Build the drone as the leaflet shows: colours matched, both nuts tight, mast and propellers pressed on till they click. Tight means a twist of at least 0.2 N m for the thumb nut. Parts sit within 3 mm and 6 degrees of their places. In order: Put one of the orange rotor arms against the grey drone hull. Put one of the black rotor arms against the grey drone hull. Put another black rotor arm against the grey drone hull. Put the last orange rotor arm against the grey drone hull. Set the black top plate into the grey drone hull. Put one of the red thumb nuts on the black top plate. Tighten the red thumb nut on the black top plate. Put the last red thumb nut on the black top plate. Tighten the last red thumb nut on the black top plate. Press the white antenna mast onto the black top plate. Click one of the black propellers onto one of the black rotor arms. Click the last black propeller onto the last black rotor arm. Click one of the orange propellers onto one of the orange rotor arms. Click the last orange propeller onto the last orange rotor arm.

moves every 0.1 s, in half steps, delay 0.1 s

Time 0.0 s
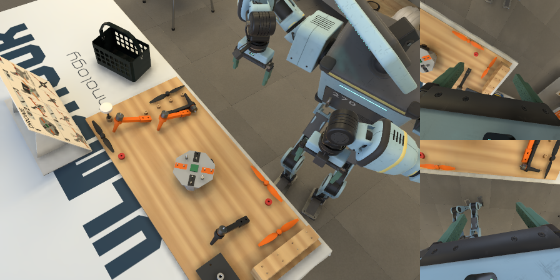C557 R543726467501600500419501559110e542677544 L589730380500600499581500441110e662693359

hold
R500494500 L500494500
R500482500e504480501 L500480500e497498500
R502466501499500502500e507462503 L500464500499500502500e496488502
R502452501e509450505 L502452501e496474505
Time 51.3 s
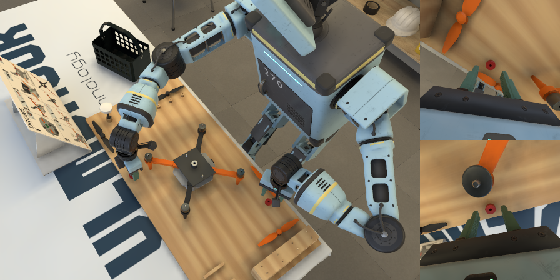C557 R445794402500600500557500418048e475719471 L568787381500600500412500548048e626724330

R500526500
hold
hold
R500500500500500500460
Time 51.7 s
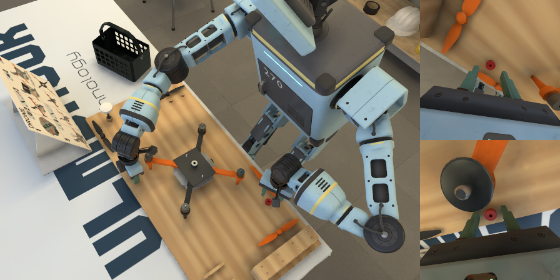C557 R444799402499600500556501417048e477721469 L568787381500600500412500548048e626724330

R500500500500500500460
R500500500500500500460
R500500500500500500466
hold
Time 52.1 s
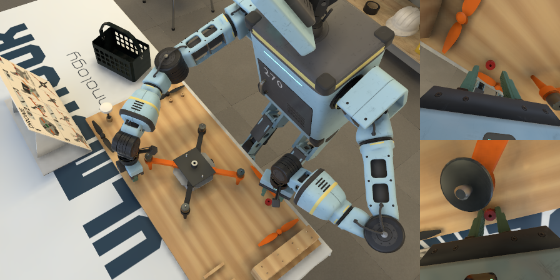C557 R444799402499600500556501417025e477721469 L568787381500600500412500548048e626724330

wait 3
R500480500
R500456500
R503426503500494500500
R515406507501486498500
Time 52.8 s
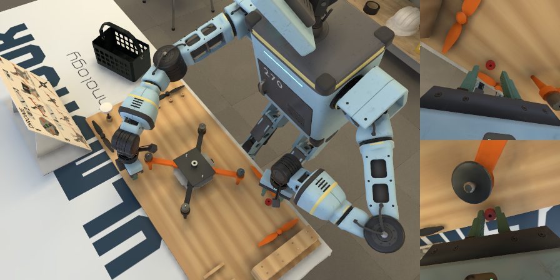C557 R444795402498600500556501417024e475719471 L568787380500600500412500548048e626724330

R531392512501476498500e465448544
R553394517501466498500
R580414526501456498500
R600440532501450498500
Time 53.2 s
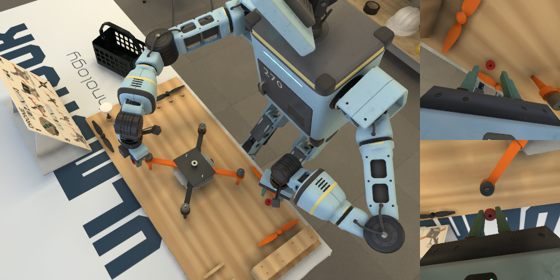C557 R451773405498600500570501428024e468709480 L568787381500600500412500548048e626724330

R614470538501448498500
R618492539501448498500e492498532
R619508540501448498500e496504520
R610514535501452498500e501510511
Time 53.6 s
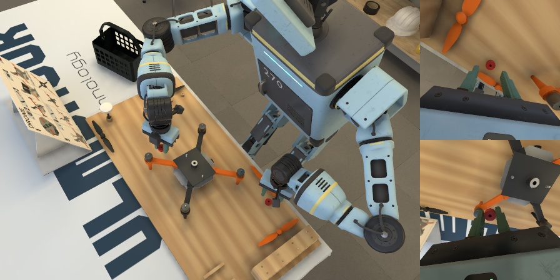C557 R475765412499600500592501460024e464707489 L568787381500600500412500548048e626724330

R580530526501466498500
R546540514501480498500
R519538505501490498500
R507524501
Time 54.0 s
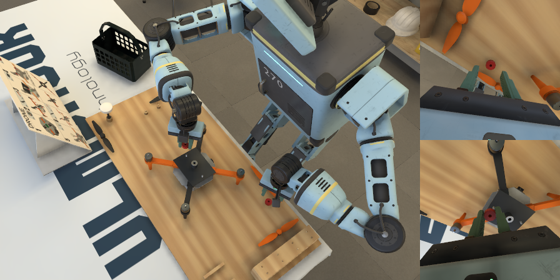C557 R492770418499600500599501485024e465710491 L568787381500600500412500548048e626723330

R502514501
R500508500
hold
R500502500
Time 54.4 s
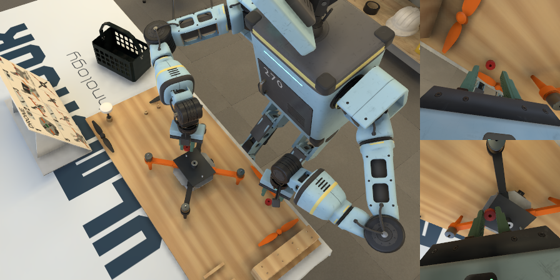C557 R493774419499600500599500487024e466712491 L568787381500600500412500548048e626723330

R500502500
hold
hold
hold
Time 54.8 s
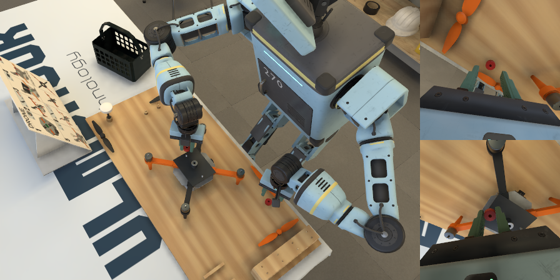C557 R493774419500600500599500487024e466713491 L568787381500600500412500548048e626723330

R500500497
R499502494
R501504493
R501506493
R501506493
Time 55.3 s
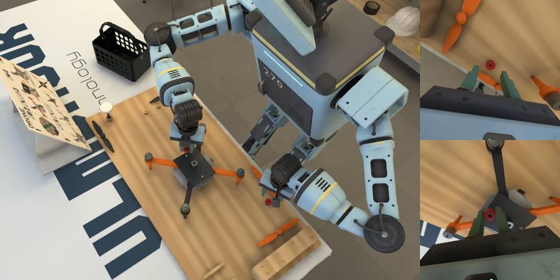C557 R493775417500600500599500487024e466713490 L568787381500600500412500548048e626723330

R501504493
R501504493501500498500
R501506493
R499506494
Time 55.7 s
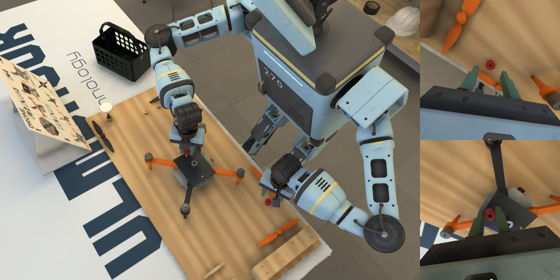C557 R493776416500600501599500487024e467713488 L568787381500600500412500548048e626723330

R500508497
R500510500
R500510500
R500510500
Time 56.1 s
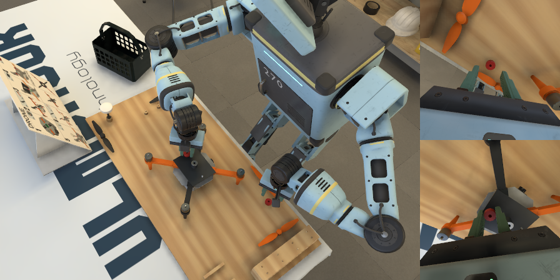C557 R493778415500600501599500487024e467714488 L568787381500600500412500548048e626723330

R500510500
R500508500
hold
hold
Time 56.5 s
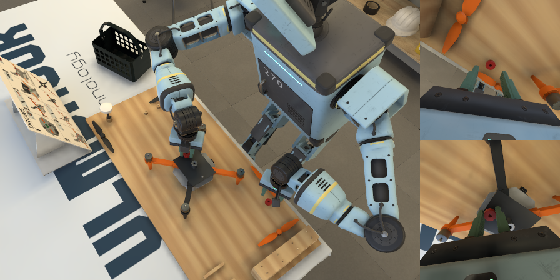C557 R493779415500600501599500487024e467715488 L568787381500600500412500548048e626723330

hold
R498500499
hold
hold
hold
R500500500
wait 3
R500502500500536500505
R500506500500576500500
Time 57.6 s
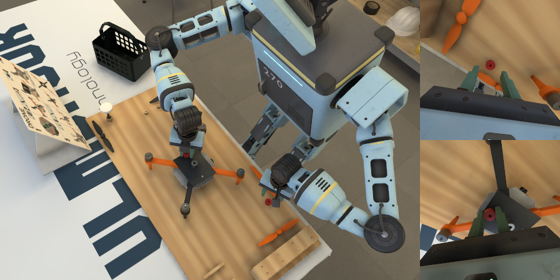C557 R493779415500600501599500487024e467715488 L568787381500600500412500548048e626723330

R498506499500598500500
R498506499500610500500
R497506500500614500500
R497506500500616500500
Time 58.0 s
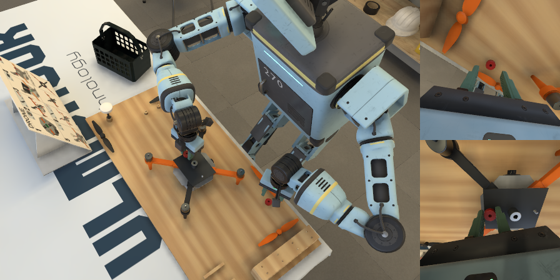C557 R493779415500600500568500427025e468719488 L568787381500600500412500548048e626723330

R497506500500618500500
R496506502500616500500e507522503
R496506502500616500500
R496506502501616498500
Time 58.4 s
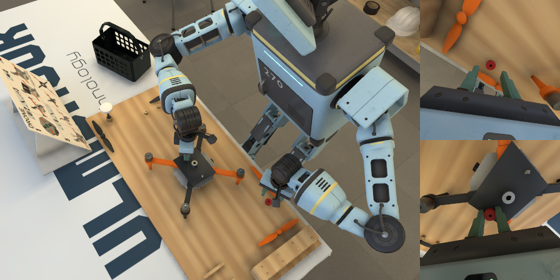C557 R494779415500600500488500401025e470724489 L568787381500600500412500548048e626724330

R497506503503616500500
R496506505502616501500
R496506505502616501500
R496506505503618500500
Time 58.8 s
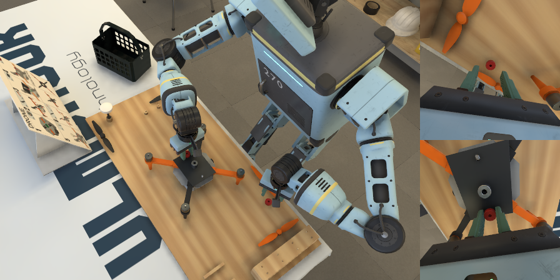C557 R493779415500600500416500446025e473730489 L568787380500600500412500548048e626724330

R498506506503618500500
R498506506503616500500e519528502
R499506504503616500500
R499506504500616500500
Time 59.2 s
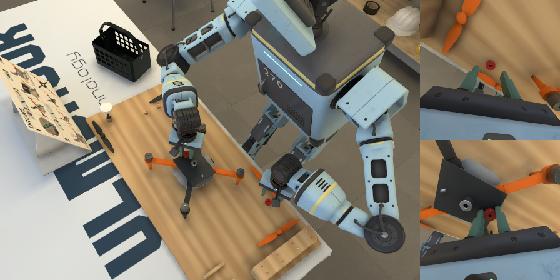C557 R493779415500600500405500531025e477737489 L568787380500600500412500548048e626723330

R499506504500616500500
R499506504501616498500
R499506504501616498500
R499508504501616498500e532532495
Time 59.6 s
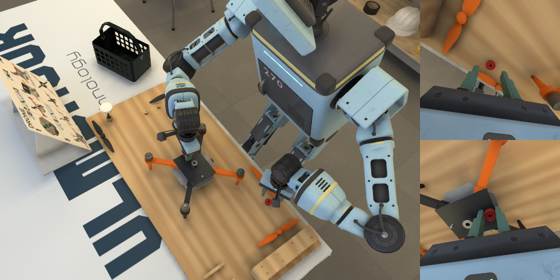C557 R493779415500600500463500593025e483744489 L568787380500600500412500548048e626723330

R499508504501616498500e533532494
R499508504502614501500e533530494
R499508504502604501500e521518496
R497508503501588498500e507508501
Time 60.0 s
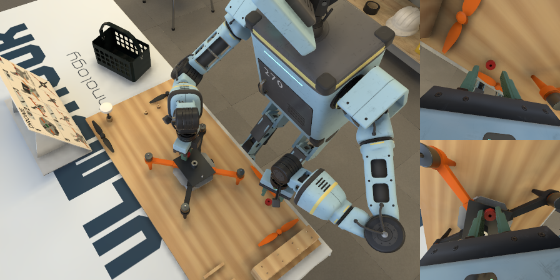C557 R493779415500600500547500588025e490751487 L568787381500600500412500548048e626723330

R499508502501552498500e502504501
hold
R499508502502504501500
hold
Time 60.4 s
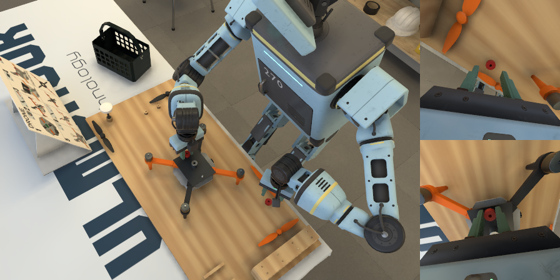C557 R493779415500600500579500562025e491752487 L568787381500600500412500548048e626724330

hold
R500500500500500500500
hold
hold
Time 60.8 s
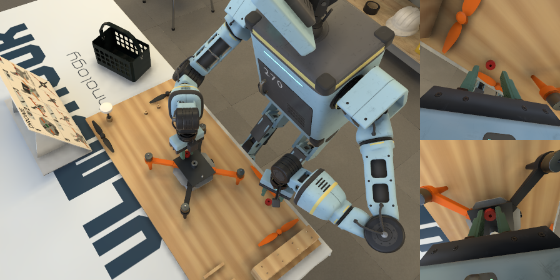C557 R493779415500600500579500561025e491752487 L568787381500600500412500548048e626724330

hold
R498502499500464500510e463468511
R500506500500428500508e428432519
R499504502500408500500e422414517
R499500502500396500500e444428509
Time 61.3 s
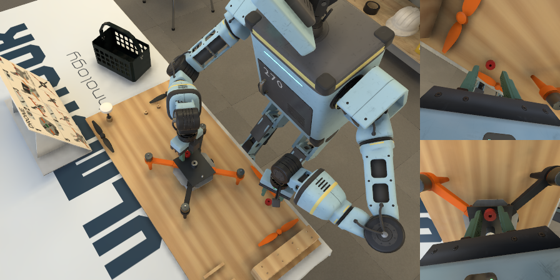C557 R493780415500600500560500580033e483745489 L568787381500600500412500548048e626724330

R499500502501390498500
R502500501501390498500
R501500498498390499500
R500500500498390499500e482468501
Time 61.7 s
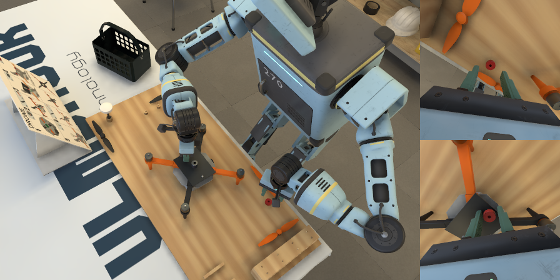C557 R493780415500600501484499599033e475733490 L568787380500600500412500548048e626723330

R500500500500390500500
R500500500500390500500
R501500498500392500500
R500500500500390500500
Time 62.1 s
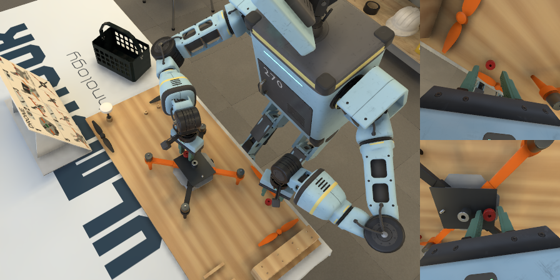C557 R493780415500600500415500553033e472727489 L568787381500600500412500548048e626723330

R500500500500390500500e488472496
R500500500500392500500
R500500500500394500500
R500500500500394500500
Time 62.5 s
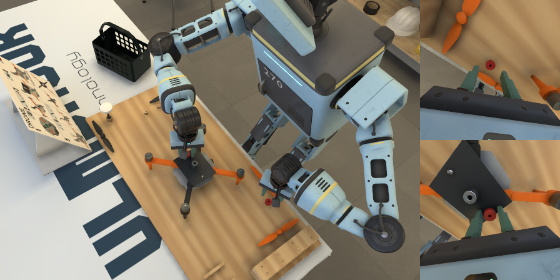C557 R493780415500600500404500473033e469722489 L568787381500600500412500548048e626724330

R500500500500394500500
R500500500500392500500
R500500500500390500500
R500500500500390500500
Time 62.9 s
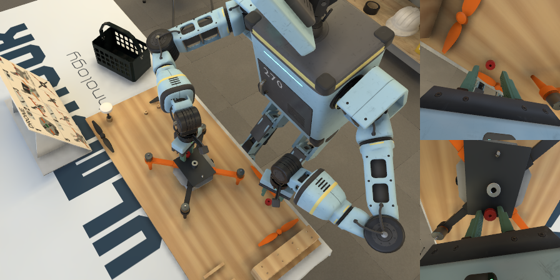C557 R493780415500600500454500411033e468718488 L568787381500600500412500548048e626724330

R500500500500390500500
R501500498500392500500
R503500500500392500500
R500500500498392499500
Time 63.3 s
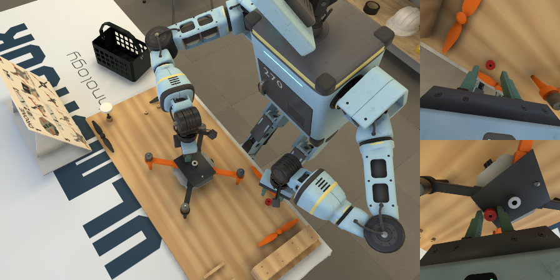C557 R493780415500600501535501406033e467715487 L568787381500600500412500548048e626724330

R500500500500400500500e495478496
R500500500500420500488
R500500500500482500500
R500500500500550500500
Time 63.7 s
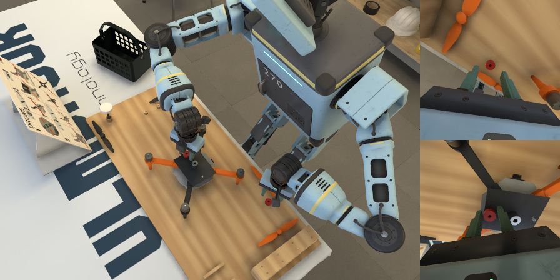C557 R493780415500600501589500454029e466711486 L568787380500600500412500548048e626723330

R500500500500592500500
R500500500500610500500
R500500500500616500494e503516505
R500500500500618500500
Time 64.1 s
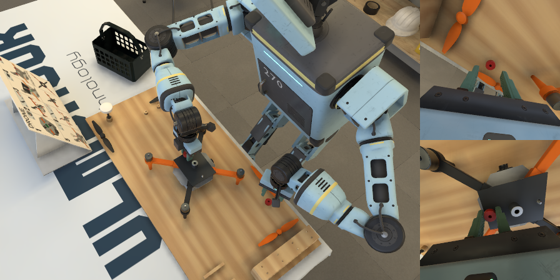C557 R493780415500600501549501413025e467714487 L568787380500600500412500548048e626723330

R499500502500618500500
R499500502500616500500
R499500502500616500500
R499500502500618500500e506518502
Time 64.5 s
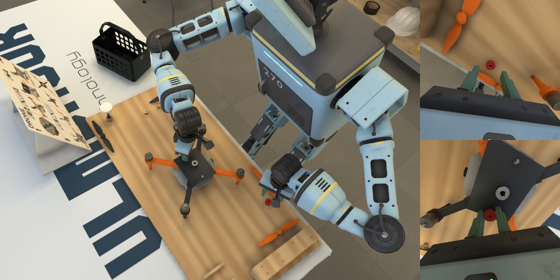C557 R493780415500600500462500407025e468719488 L568787380500600500412500548048e626723330

R499500502500616500500
R499500502501616498500
R499500504501618498500
R499500504500618500500
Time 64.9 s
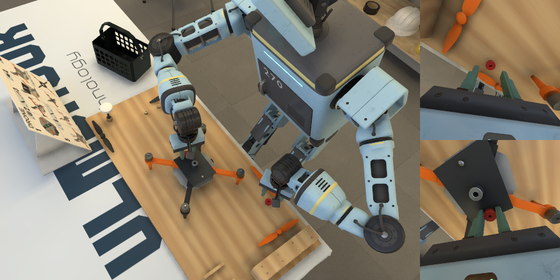C557 R493780415500600500404500471025e470724489 L568787380500600500412500548048e626724330

R499500504502616501500e510522503
R500500503501616498500
R500500503501616498500
R500500503500616500500
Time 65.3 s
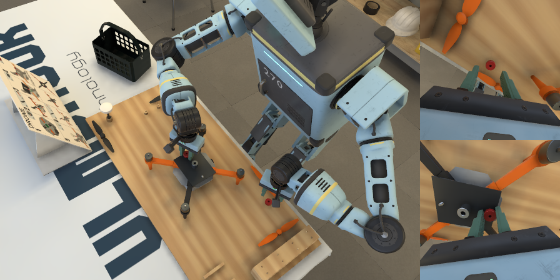C557 R493780415500600500417500556025e473729490 L568787380500600500412500548048e626723330

R500500503500618500500e514526501
R500502503501618498500
R500502503501616498500
R499502502500616500500
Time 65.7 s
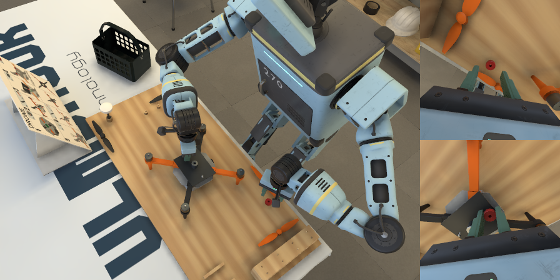C557 R493780415500600500492500600025e476736490 L568787380500600500412500548048e626724330

R497502503500618500500e524530499
R497502503500616500500
R497502503502606501500
R499502502502590501500
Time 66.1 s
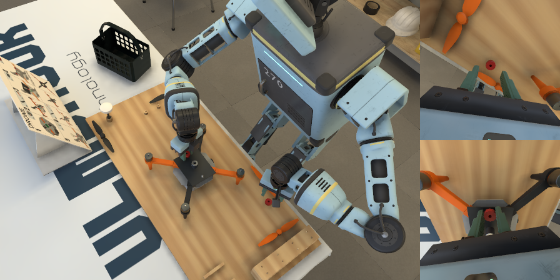C557 R493780415500600500572500569025e482743489 L568787380500600500412500548048e626723330

R499502502500556500500
R499502502500520500500
Re494496501
hold
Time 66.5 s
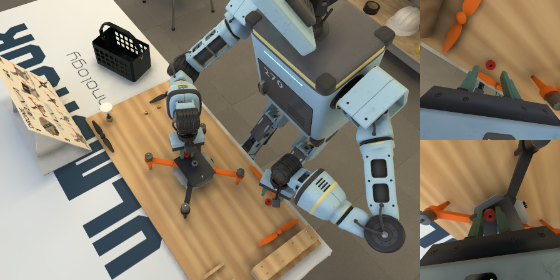C557 R493780415500600500595500531025e486747489 L568787380500600500412500548048e626723330

hold
R500500500500500500500
hold
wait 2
R499500502500462500510
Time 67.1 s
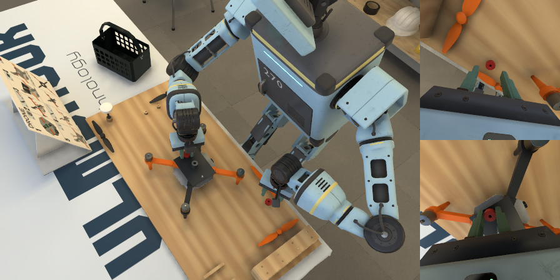C557 R493780415500600500595500531025e485747489 L568787381500600500412500548048e626724330

R499502502500424500508
R499502502500404500500e471468505
R500502500500394500500e458448505
R500502500500390500500
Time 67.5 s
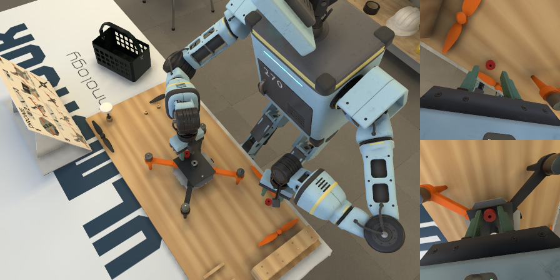C557 R493780415500600500571500571033e481742489 L568787381500600500412500548048e626724330

R500502500500388500500e473460501
R500502500500388500500
R497502500500388500500
R499502502500388500500
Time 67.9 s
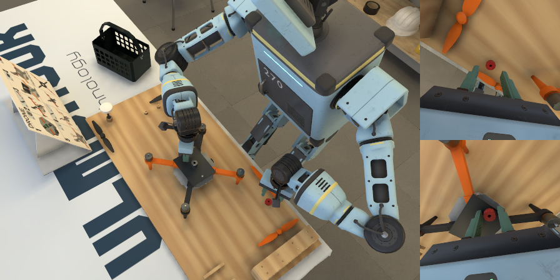C557 R493780415500600500493500600033e475733490 L568787380500600500412500548048e626724330

R500502500501388498500
R501502498500388500500e485470496
R502500501500388500500
R503500503500388500500
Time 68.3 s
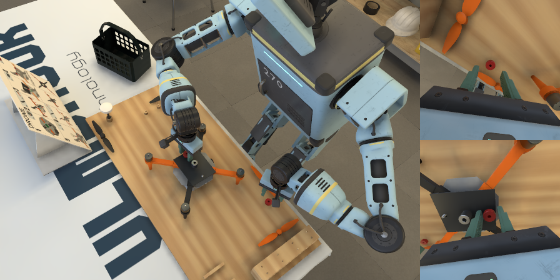C557 R493780415500600500427500569033e471727489 L568787381500600500412500548048e626724330

R501502498500390500500
R500500497500394500500e492474494
R500502500500396500500
R500502500500394500500e497490497
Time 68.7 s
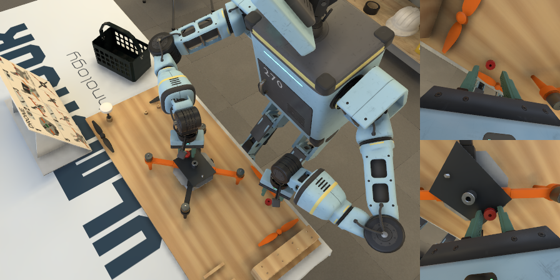C557 R493780415500600500402500482033e469722489 L568787381500600500412500548048e626723330

R500500500500392500500
R501500498500390500500
R501500498500388500500
R501500498500388500500
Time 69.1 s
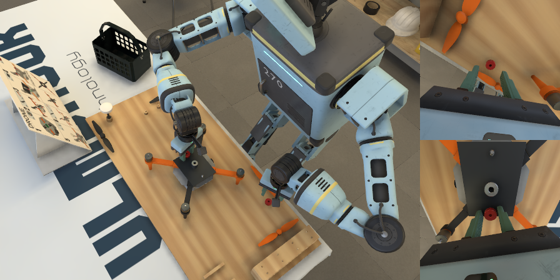C557 R493780415500600501446500416033e468719488 L568787381500600500412500548048e626724330

R500500500500388500500e494476495
R500500500500388500500
R500500500500388500500
R501502498498388499500
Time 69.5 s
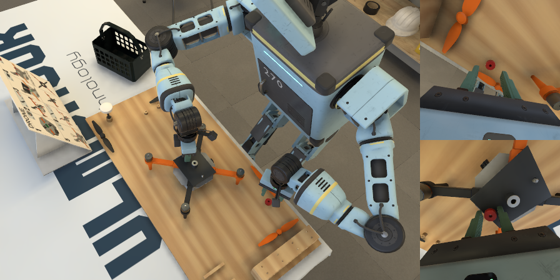C557 R493780415500600501529501404033e467714487 L568787381500600500412500548048e626723330

R500500500500388500500e497480495
R500500500500398500500
R500502500500414500488
R500502500500472500500
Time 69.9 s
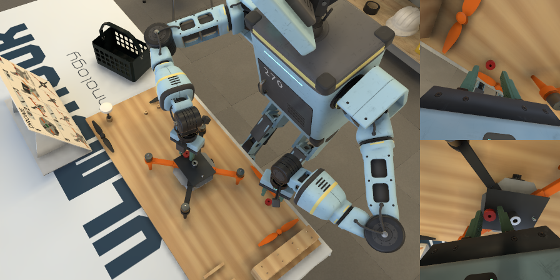C557 R493780415500600500590500456033e466710486 L568787380500600500412500548048e626723330

R500502500500540500500
R503502500501586498500e500510503
R502502501500606500500
R500502500500610500494
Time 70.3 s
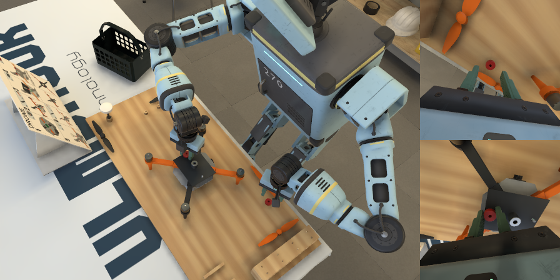C557 R493780415500600501582501443025e466711486 L568787381500600500412500548048e626723330

R500502500500612500500
R500502500500612500500
R500502500500612500500e505516504
R500502500500612500500
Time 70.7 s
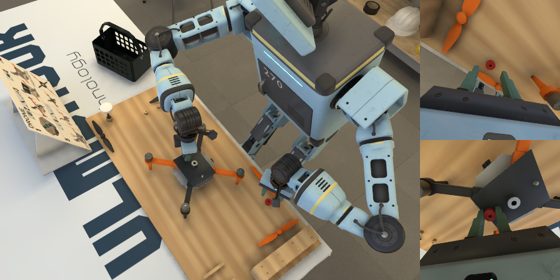C557 R493780415500600500513500401025e467715487 L568787381500600500412500548048e626724330

R500502500500612500500
R499502502500610500500
R499502502500610500500
R499502502500612500500e506520505
